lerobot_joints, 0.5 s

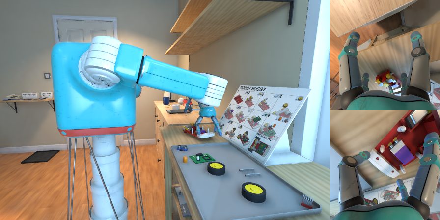R joints 75 17 -67 71 73 -90 56, 492 -21 856, 0 -1 -100, 98 18 0, 88, tips 0 -49 124, 92 0 111, 0 52 123, -93 0 111. L joints 76 49 -70 77 -93 87 58, 551 258 913, 0 0 -100, 96 27 0, 126, tips 0 73 123, 72 0 123, 0 -73 123, -72 0 123. Torso joints 431. Base. Camera 63 -761 1111, 27 95 -17, 96 -27 -1
{"right_j1.pos": 75.1, "right_j2.pos": 16.9, "right_j3.pos": -66.7, "right_j4.pos": 71.1, "right_j5.pos": 73.0, "right_j6.pos": -90.2, "right_j7.pos": 55.7, "right_grip.pos": 70, "right_thumb_x.pos": 0.0, "right_thumb_y.pos": -49.2, "right_thumb_z.pos": 123.7, "right_index_x.pos": 92.2, "right_index_y.pos": 0.0, "right_index_z.pos": 111.4, "right_middle_x.pos": 0.0, "right_middle_y.pos": 52.1, "right_middle_z.pos": 123.0, "right_ring_x.pos": -92.5, "right_ring_y.pos": 0.0, "right_ring_z.pos": 111.1, "left_j1.pos": 76.4, "left_j2.pos": 49.4, "left_j3.pos": -69.6, "left_j4.pos": 77.0, "left_j5.pos": -92.5, "left_j6.pos": 87.1, "left_j7.pos": 58.3, "left_grip.pos": 100, "left_thumb_x.pos": 0.0, "left_thumb_y.pos": 73.1, "left_thumb_z.pos": 123.4, "left_index_x.pos": 72.2, "left_index_y.pos": 0.0, "left_index_z.pos": 123.1, "left_middle_x.pos": 0.0, "left_middle_y.pos": -72.7, "left_middle_z.pos": 123.4, "left_ring_x.pos": -72.5, "left_ring_y.pos": 0.0, "left_ring_z.pos": 123.4, "t1.pos": 430.5, "forward.pos": 0.0, "left.pos": 0.0, "turn_left.pos": 0.0}

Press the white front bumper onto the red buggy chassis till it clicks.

{"right_j1.pos": 75.1, "right_j2.pos": 16.9, "right_j3.pos": -66.7, "right_j4.pos": 71.1, "right_j5.pos": 73.0, "right_j6.pos": -90.2, "right_j7.pos": 55.7, "right_grip.pos": 34, "right_thumb_x.pos": 0.0, "right_thumb_y.pos": -26.8, "right_thumb_z.pos": 123.3, "right_index_x.pos": 92.5, "right_index_y.pos": 0.0, "right_index_z.pos": 111.2, "right_middle_x.pos": 0.0, "right_middle_y.pos": 28.3, "right_middle_z.pos": 122.9, "right_ring_x.pos": -92.5, "right_ring_y.pos": 0.0, "right_ring_z.pos": 111.2, "left_j1.pos": 76.4, "left_j2.pos": 49.3, "left_j3.pos": -69.6, "left_j4.pos": 77.0, "left_j5.pos": -92.5, "left_j6.pos": 87.1, "left_j7.pos": 58.3, "left_grip.pos": 100, "left_thumb_x.pos": 0.0, "left_thumb_y.pos": 73.5, "left_thumb_z.pos": 122.8, "left_index_x.pos": 72.4, "left_index_y.pos": 0.0, "left_index_z.pos": 122.9, "left_middle_x.pos": 0.0, "left_middle_y.pos": -72.8, "left_middle_z.pos": 123.5, "left_ring_x.pos": -72.8, "left_ring_y.pos": 0.0, "left_ring_z.pos": 123.2, "t1.pos": 430.5, "forward.pos": 0.0, "left.pos": 0.0, "turn_left.pos": 0.0}
